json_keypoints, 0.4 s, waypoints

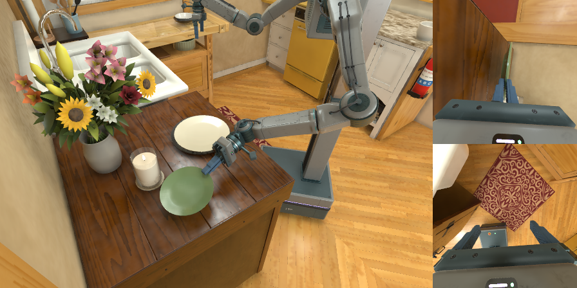R 725 -239 1084, 0 0 -100, 0 -100 0, 110. L 437 749 988, 52 80 -31, 18 25 95, 5. Camera 277 1290 1646, 16 -71 -68, -98 -22 -1
{"right": {"points": [724.8, -238.8, 1204.1, 724.7, -174.1, 1084.0, 724.7, -304.1, 1084.3]}, "left": {"points": [374.3, 652.9, 1025.5, 438.9, 751.6, 1000.2, 434.3, 745.4, 976.5]}}

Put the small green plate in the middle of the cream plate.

{"right": {"points": [724.7, -239.2, 1204.1, 724.7, -174.3, 1084.0, 724.8, -304.3, 1084.2]}, "left": {"points": [341.9, 519.8, 1040.8, 437.4, 587.4, 1012.2, 431.9, 584.1, 993.3]}}
